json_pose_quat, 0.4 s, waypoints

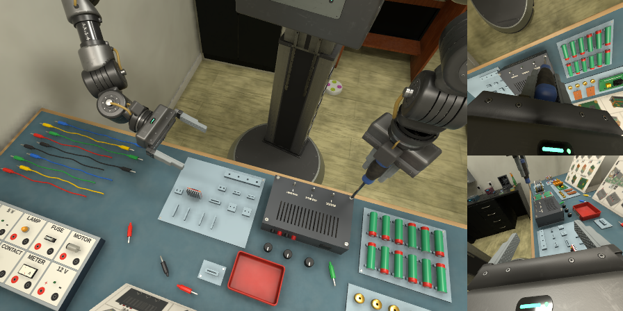R 512 -86 165, -11 96 -26, 99 11 0, 110. L 397 317 220, 0 1 -100, 39 92 1, 29. Base. Camera 777 200 719, -45 -28 -85, -50 86 -2
{"right": {"position": [0.512, -0.086, 0.165], "rotation": [0.455, -0.529, -0.590, -0.406], "gripper": 0.110}, "left": {"position": [0.397, 0.317, 0.220], "rotation": [0.001, 0.197, 0.980, 0.003], "gripper": 0.029}, "base": [0.000, 0.000, 0.000]}

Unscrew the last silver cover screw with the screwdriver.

{"right": {"position": [0.513, -0.085, 0.165]}, "left": {"position": [0.396, 0.317, 0.227], "rotation": [0.001, 0.206, 0.979, 0.000], "gripper": 0.000}}
